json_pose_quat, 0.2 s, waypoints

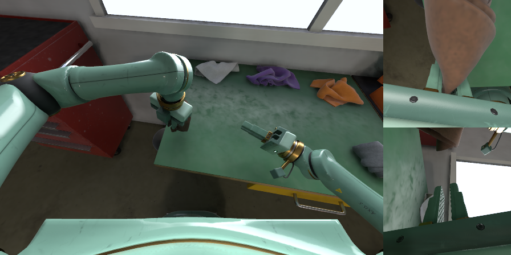R 412 -174 909, 60 80 -1, -25 20 95, 12. L 434 68 893, 9 12 -99, -53 -84 -15, 13. Base. Head 0 57. Camera 169 0 1281, 54 0 -84, 0 -100 0
{"right": {"position": [0.412, -0.174, 0.909], "rotation": [0.328, 0.112, 0.700, 0.624], "gripper": 0.012}, "left": {"position": [0.434, 0.068, 0.893], "rotation": [0.069, -0.958, 0.278, -0.025], "gripper": 0.013}, "base": [0.000, 0.000, 0.000], "head": [0.001, 0.999]}

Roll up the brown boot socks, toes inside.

{"left": {"position": [0.427, 0.079, 0.889], "rotation": [0.028, -0.976, 0.215, -0.014], "gripper": 0.005}, "head": [0.004, 0.997]}
